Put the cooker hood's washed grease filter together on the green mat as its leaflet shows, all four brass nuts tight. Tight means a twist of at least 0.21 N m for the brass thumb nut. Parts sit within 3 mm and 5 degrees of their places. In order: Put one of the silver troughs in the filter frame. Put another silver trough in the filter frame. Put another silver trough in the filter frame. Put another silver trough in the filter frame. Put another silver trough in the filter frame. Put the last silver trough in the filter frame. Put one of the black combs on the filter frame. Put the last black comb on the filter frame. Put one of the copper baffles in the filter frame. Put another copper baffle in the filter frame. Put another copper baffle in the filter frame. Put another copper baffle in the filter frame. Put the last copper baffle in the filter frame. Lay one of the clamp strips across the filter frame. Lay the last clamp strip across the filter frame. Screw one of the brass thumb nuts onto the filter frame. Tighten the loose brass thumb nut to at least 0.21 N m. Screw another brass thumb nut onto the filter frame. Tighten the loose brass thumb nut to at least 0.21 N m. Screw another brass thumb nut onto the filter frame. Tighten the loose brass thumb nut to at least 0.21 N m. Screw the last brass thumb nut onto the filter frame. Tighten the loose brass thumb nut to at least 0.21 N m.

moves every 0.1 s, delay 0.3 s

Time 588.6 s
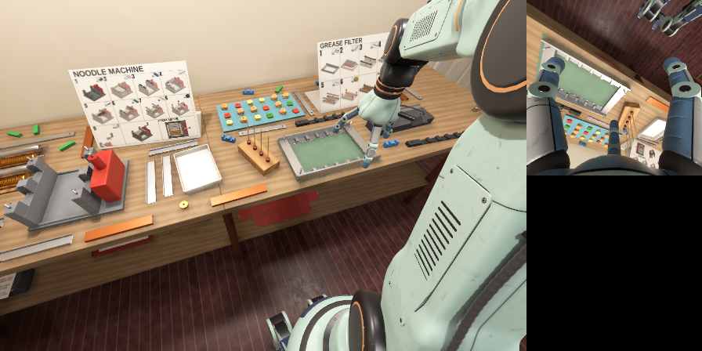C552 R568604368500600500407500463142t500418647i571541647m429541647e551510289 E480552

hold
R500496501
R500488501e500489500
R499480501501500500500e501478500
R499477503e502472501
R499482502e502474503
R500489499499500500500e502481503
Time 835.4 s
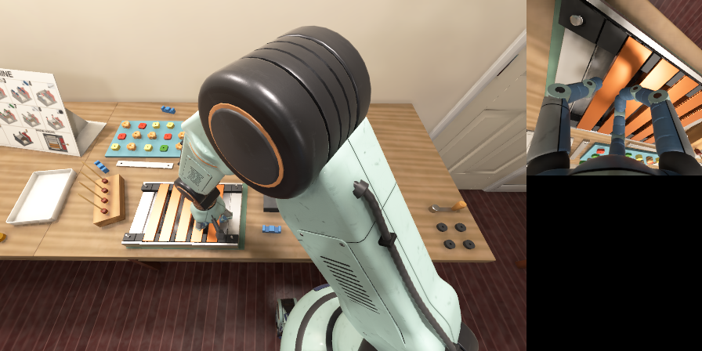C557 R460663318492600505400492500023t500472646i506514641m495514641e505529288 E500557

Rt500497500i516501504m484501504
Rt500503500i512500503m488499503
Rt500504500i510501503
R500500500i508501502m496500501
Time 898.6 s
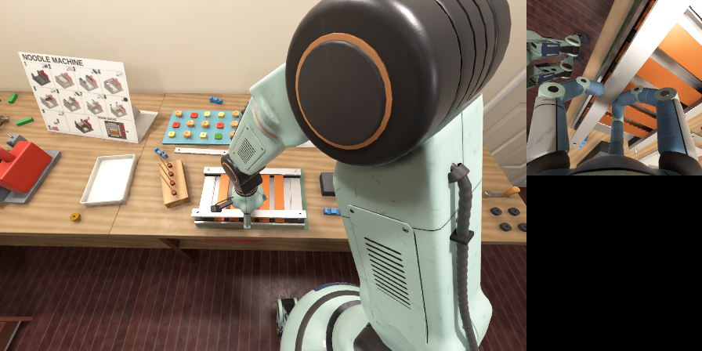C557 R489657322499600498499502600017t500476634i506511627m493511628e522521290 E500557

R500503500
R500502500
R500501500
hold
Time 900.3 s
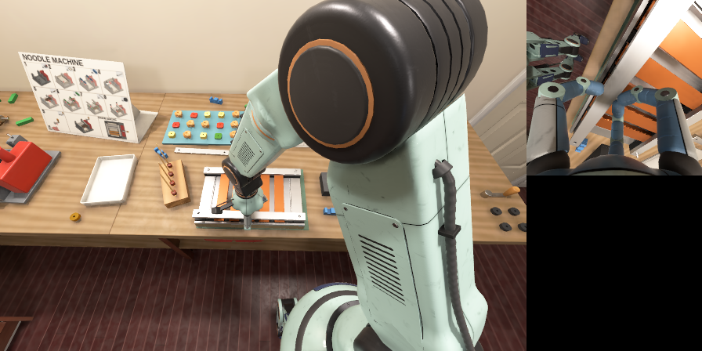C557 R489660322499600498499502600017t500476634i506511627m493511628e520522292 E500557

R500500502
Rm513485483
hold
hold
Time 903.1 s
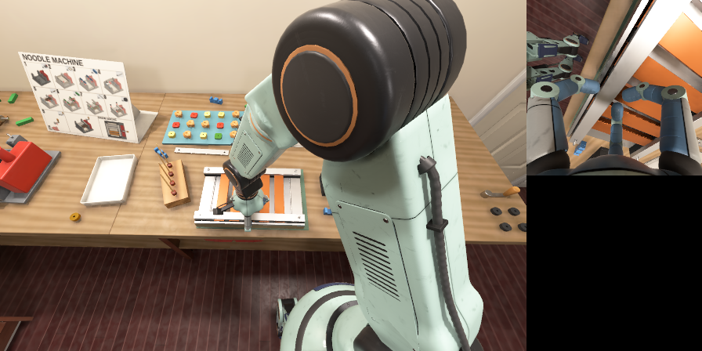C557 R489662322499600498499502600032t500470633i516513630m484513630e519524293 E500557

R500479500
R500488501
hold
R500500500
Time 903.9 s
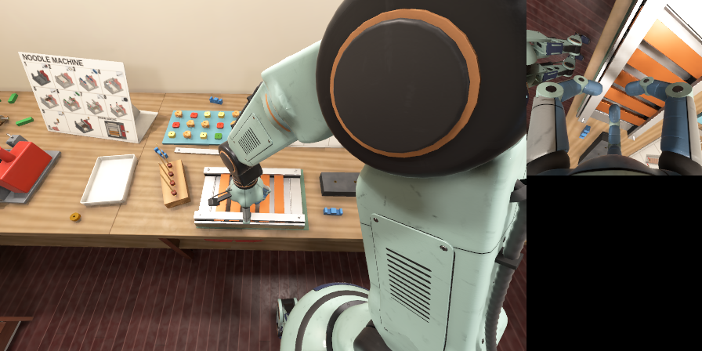C557 R489648322499600498499502600036t500474632i522513633m478513632e526516285 E500557

R470502499501500500500t500503500i496498500m504498500
R471502499t500503500i495498500m504498500
R471502499t500503500i495498500m504498500
R470503499500500500500t500504500i496497500m504498500
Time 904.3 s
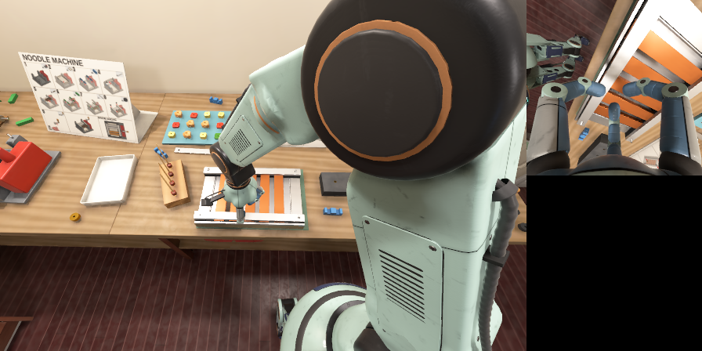C557 R483648322500600498499502600027t500478632i518510633m482511632e522518286 E500557

R462506499501500500500t500504500i496497500m504498500
R459511499501501500500t500504500i496497500m504497500
R469516499t500504500i495497500m504497500
R484519500t500504500i495497500m504497500
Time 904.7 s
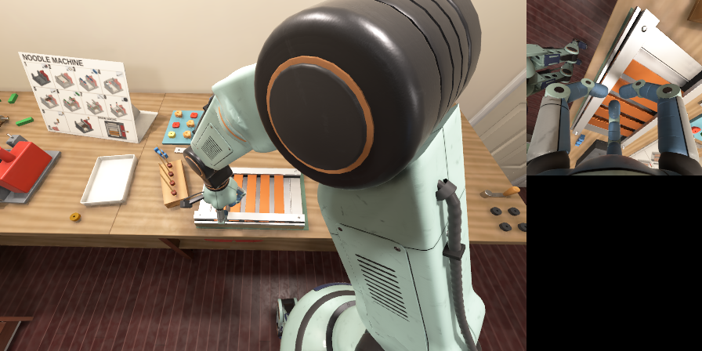C557 R470650321500600499499501600017t500482632i513508633m486508632e515522286 E500557

R494517500t500504500i495497500m504498500
R499513500t500504500i495498499m504498500
R500510500t500505500m504498500
R501509500t500505500m504498500
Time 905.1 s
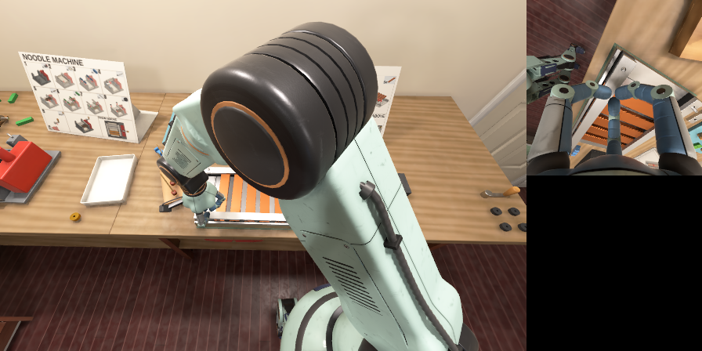C557 R458655321501600500500500600007t500487632i509505633m490505633e506529288 E500557

R501506501t500503500i498499499m502499499
R502502502t500506496i490494493m509495493
R500501502t500513489i481489482m519489482
R497500500t500519482i474485470m526485471
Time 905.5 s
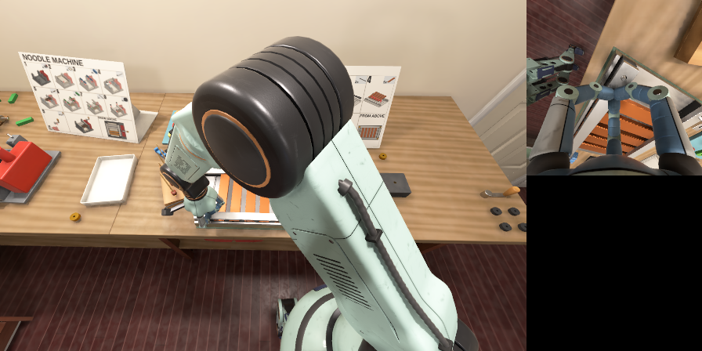C557 R457661321500600500500500600000t500492633i506503634m493504634e503531290 E500557

R497500498t500520481i473485468m527485469
R499501497t500520482
R501501497
R503500498
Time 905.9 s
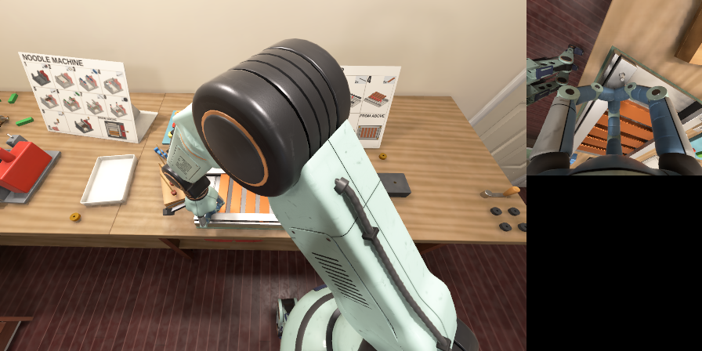C557 R457662321500600500500500600000t500493632i505503633m495503633e503532290 E500557

R503500501
R502501503
R500502502
R498502500
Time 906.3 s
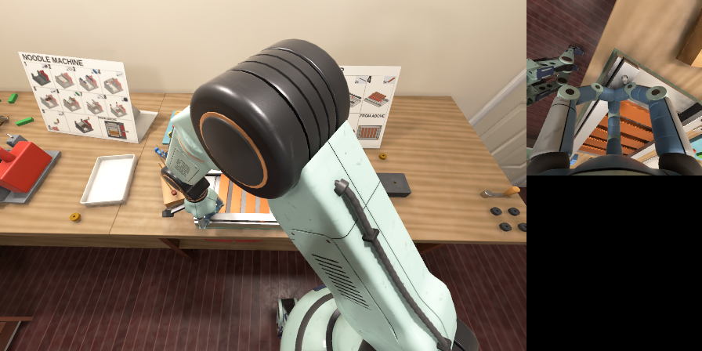C557 R457662320500600500500500600000t500494632i505503633m495503633e503532290 E500557

hold
hold
R500497500
R500491500
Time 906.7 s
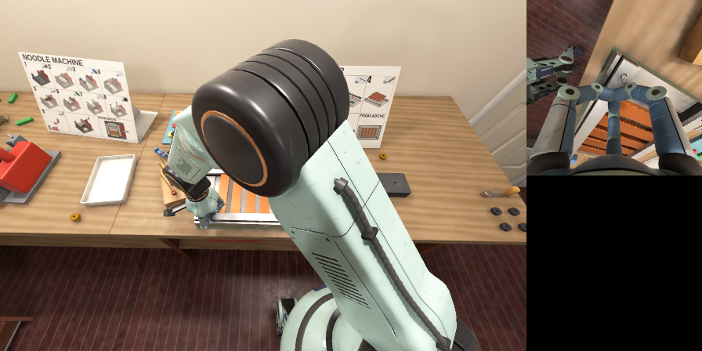C557 R457662321500600500500500600000t500494632i505503633m495503633e503532290 E500557

R500481500
R500472500
R500468500
R500470500
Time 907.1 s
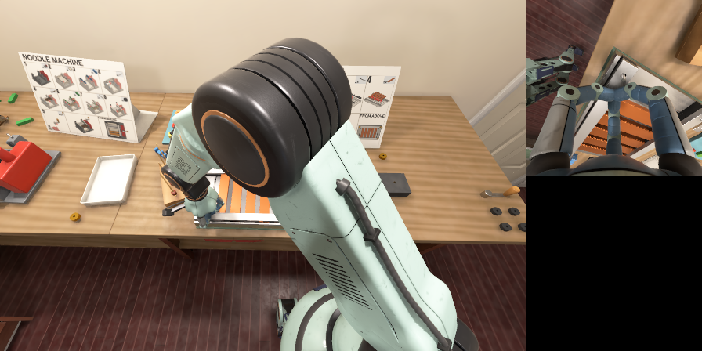C557 R457661321500600500500500600000t500494632i505503633m495503633e504531290 E500557

R500482500
R500494500
hold
hold
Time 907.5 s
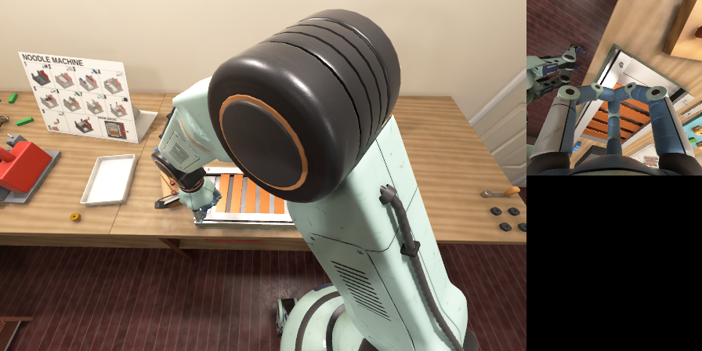C557 R457649321500600500500500600000t500494632i505503633m495503633e509525285 E500557

R513500505500495500500i474485469m526486470
R528500512500489500500t500511489i483490480m517491481
R542500518500483500500t500493498i503502495m497502495
R552499521500479500500t500480502i518511500m482511500
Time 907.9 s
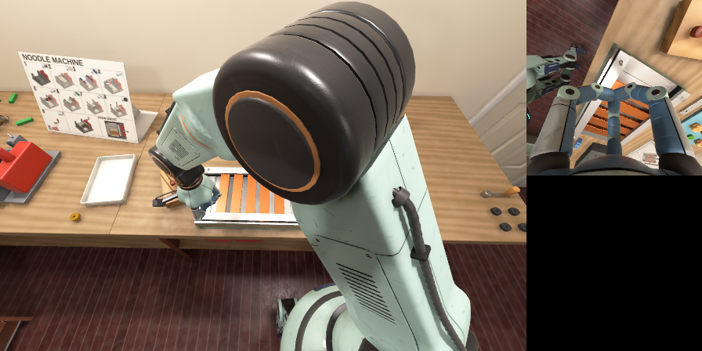C557 R457646320500600500500500600000t500494632i505503633m495503633e510524285 E500557

R556499522500478499500t500478504i520512502m481512502
R557499523500478499500
R556499524500478500500t500494500
R556499523500478500500
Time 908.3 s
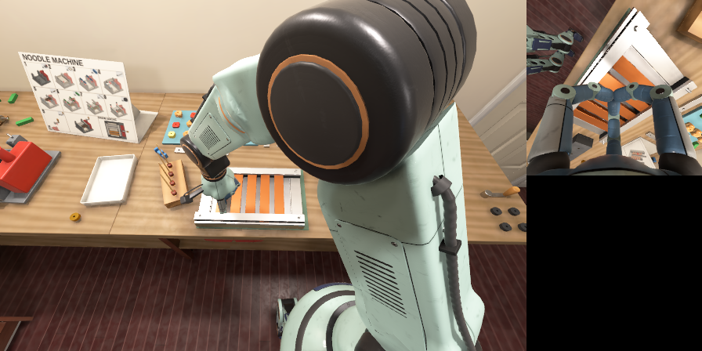C557 R473646328499600500477500597008t500486631i509505630m490505630e518521287 E500557

R557499523500478499500t500500499
R556499523501478499500
R555499523501478499500
R556499523500477499500
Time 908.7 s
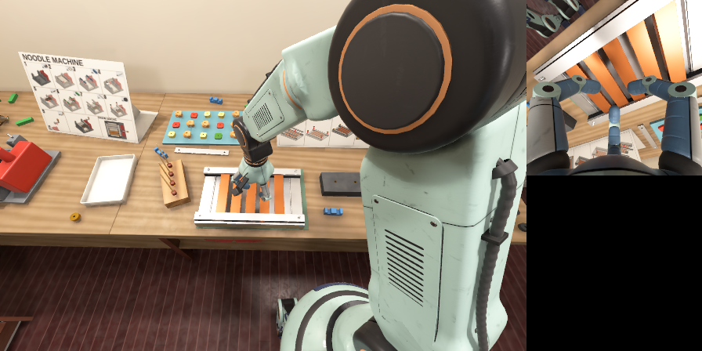C557 R495646337499600499450500586041t500471634i525514633m476514633e530518291 E500557

R557499524500477499500
R557500523500478499500
R557500523500478499500
R556500524501478499500
